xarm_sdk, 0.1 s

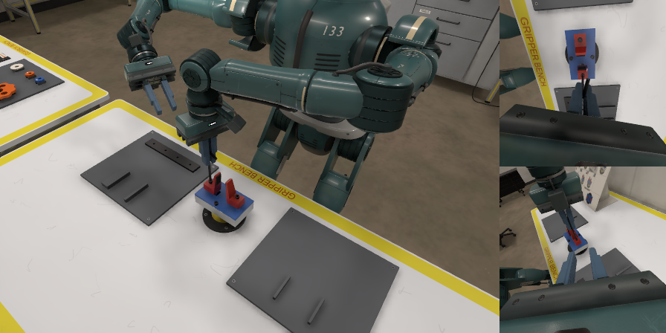R 398 -204 1021, 34 80 -50, 92 -39 0, 25. L 429 -44 969, 0 0 -100, 96 -29 0, 4. Base. Camera 825 345 1459, -60 -42 -68, -59 80 3
right.set_servo_cartesian([397.7, -203.9, 1020.7, -179.8, -60.0, 67.0])
right.set_gripper_position(197)
left.set_servo_cartesian([429.3, -44.1, 969.4, -179.9, 0.0, 72.9])
left.set_gripper_position(34)
base.move(0.0, 0.0, 0.0)

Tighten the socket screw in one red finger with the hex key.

right.set_servo_cartesian([397.9, -203.9, 1020.6, -179.8, -60.1, 67.0])
left.set_servo_cartesian([429.3, -44.1, 967.4, -179.9, 0.0, 68.4])
left.set_gripper_position(3)
